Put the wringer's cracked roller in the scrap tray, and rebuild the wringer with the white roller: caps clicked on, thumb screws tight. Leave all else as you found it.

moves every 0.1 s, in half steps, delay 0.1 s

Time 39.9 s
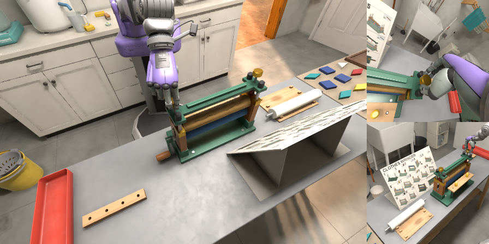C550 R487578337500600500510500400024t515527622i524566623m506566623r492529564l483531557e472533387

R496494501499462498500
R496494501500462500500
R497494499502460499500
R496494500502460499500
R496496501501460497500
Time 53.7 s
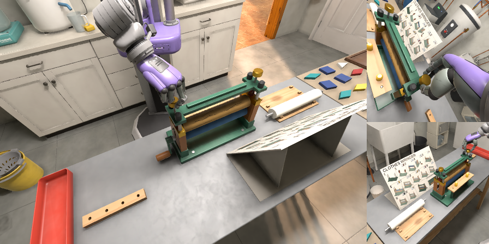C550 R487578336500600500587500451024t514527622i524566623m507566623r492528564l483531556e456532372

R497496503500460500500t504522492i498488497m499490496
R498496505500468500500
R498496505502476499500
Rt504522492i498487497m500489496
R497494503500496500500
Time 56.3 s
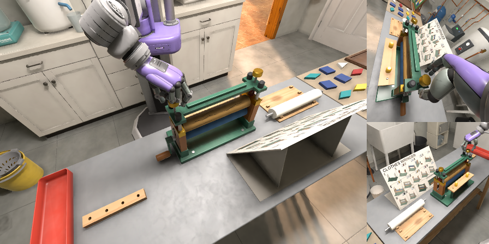C550 R487577337500600500598500481046t515517622i524578623m506578623r492531578l482532570e455531363

R499498503499516498500
R497498503499526498500
R496498501500534500500
R498498501500538500500
R498500501500540500500
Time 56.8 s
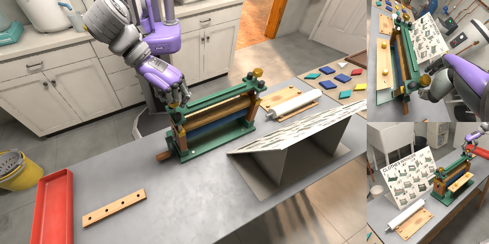C550 R487577337500600500594500465046t515517622i524578623m506578623r492531578l482532570e455532368

R499500503500540500500
R499498503498538501500
R498498501498538501500
R498498501500538500500
R498498501500538500500
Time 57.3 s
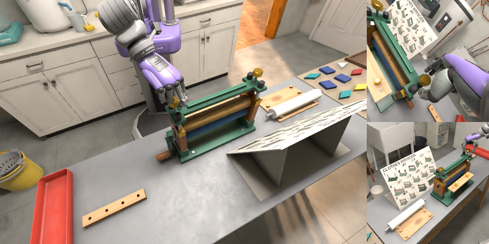C550 R487577337500600500576500435046t515517622i524578623m506578623r492531578l482532570e458532376

R498496501498538501500
R498498501498538501500
R498498501498540501500
R499500503500540500500
R499498503500538500500
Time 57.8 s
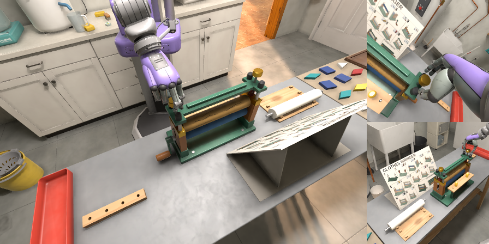C550 R487577337500600500548500413046t515517622i524578623m506578623r492531578l482532570e463532383

R498500501500538500500
R499498503498538501500
R499498503498538501500
R499498503500538500500
R498498501500540500500
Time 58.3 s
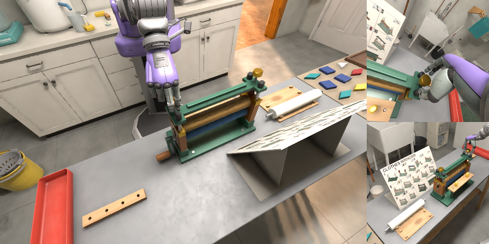C550 R487577337500600499513499401046t515517622i524578623m506578623r492531578l482532570e472532387

R498498501500538500500
R499498503500538500500
R499500503500538500500
R498500501501538502500
R498500501501540502500
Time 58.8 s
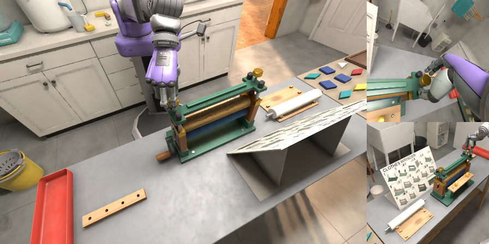C550 R487577337501600500481500402046t515517622i524578623m506578623r492531578l482532570e478532388

R496498500500540500500
R496498500500538500500
R496498501500538500500
R499498503501538502500
R499498503501538502500
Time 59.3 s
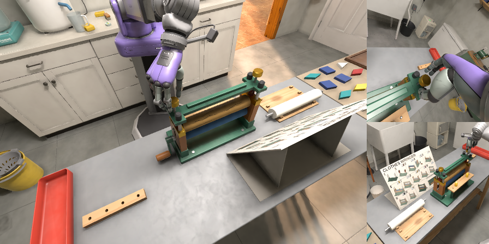C550 R487578337500600500449500414046t515517622i524578623m506578623r492531578l482532570e486532385

R499500503500538500500
R498498501500540500500
R498498501500540500500
R500498500500538500500
R498498501500538500500
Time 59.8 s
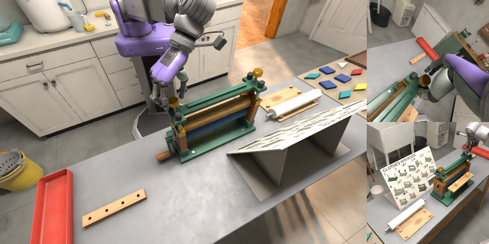C550 R487578337500600499420500440046t515517622i524578623m506578623r492531578l482532570e495532378

R498498501500538500500
R498498501502538499500
R498498501502538499500
R498498501500538500500
R498498501501538502500
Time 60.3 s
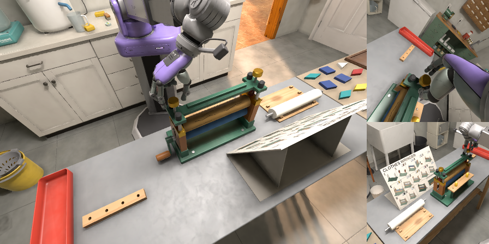C550 R487578337500600500406500467046t515517622i524578623m506578623r492531578l482532570e499531371

R498500501503538501500
R498500501502532499500
R498498501500522500500
R498496501500512500500
hold
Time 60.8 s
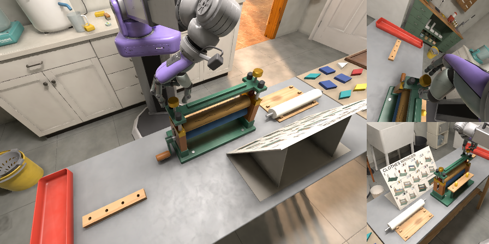C550 R487578337499600500400499497046t515517622i524578623m506578623r492531578l482532570e503531363

hold
hold
Rt500503500i500496500m500497500
Rt500506500i500493500m500494500
Rt500509500i500490500m501491500
Rt500511500m501490500
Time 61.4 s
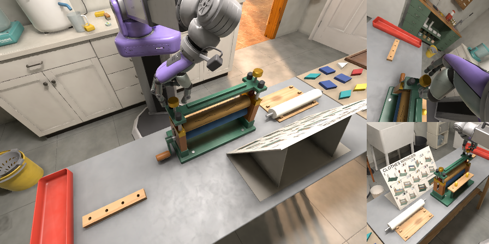C550 R487577337500600500400500498037t515521622i524573623m506574623r492531578l482532570e503531363

Ri500494500m500496500
Rt500499500i500498500m500499500
Rt502517494i499489498m499491497r500500498l501500499
Rt504533484i497480494m499482492r500499496l501499496
Rt504531487i497482495m499485494r500499496l502499496
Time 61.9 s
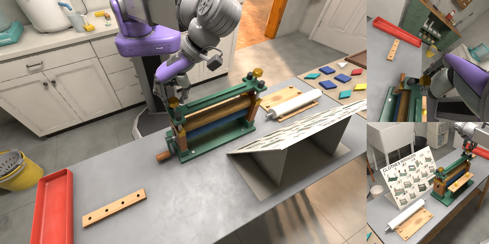C550 R487577337500600500400500498026t515526622i524567623m506568623r492531578l482532570e503531363

R497498503t502523491i498486496m500489496r500499496l502499496
Rt502522492i498487497m500490497r500499496l502500496
Rt502519493i498489497m500492497r500499496l501499496
Rt502520493i498488497m500491497r500499496l501499496
R497498503500496500500t502521492m500491496r500499496l500499496
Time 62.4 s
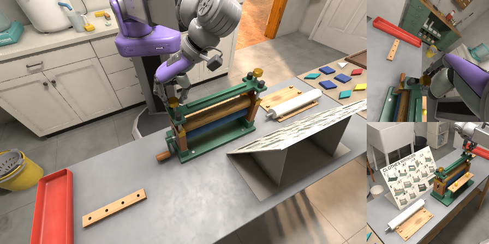C550 R487578337499600500400499498024t515527622i524566623m506567622r492529572l484531563e503531363

R497498503500488500500r500499496
R497498503500478500500r500499496
R499498503500468500500t501523491i498487496m500490496r500500496l500501499
R499498503499462498500t501525490i498486496
R498496501499458498500i498485496m499489496r500500497l500501499
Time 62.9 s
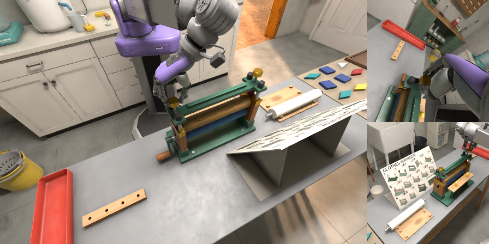C550 R487578337499600500402499480024t516527621i524566623m506567622r492528566l483530558e501531368

R498496501500458500500t502527489i497484496m499487495r500500497
R498496501498458501500t502528488i497483495
R497496503497458499500r500501498
R497496503499460498500t502527489i498484495m500488495
R496496501500460500500t502526490i498485496
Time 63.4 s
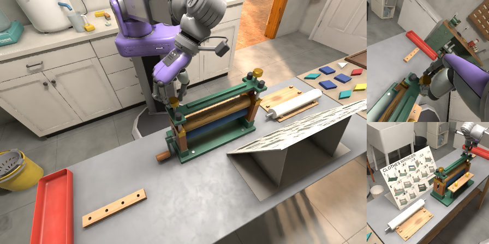C550 R487578337500600500416500446024t515527621i524566623m506566622r492529564l483531556e495532377

R496496501500458500500t502525490m500489496
R496496501500458500500
R496496501499460498500t501524490
R496496501497460499500t501523491i497486496m500490496
R496496501497458499500
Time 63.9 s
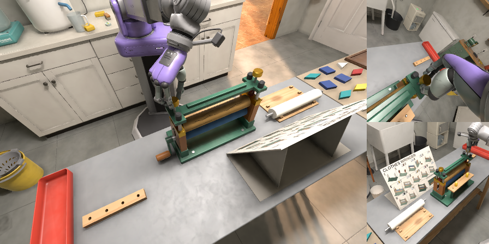C550 R487577337500600500440500420024t515527621i524566623m506566622r492529564l483531556e488532384

R496496501500458500500
R496496501500460500500
R496496501499460498500
R498496501499460498500t501525490i498485496m500489496
R498496501499458498500
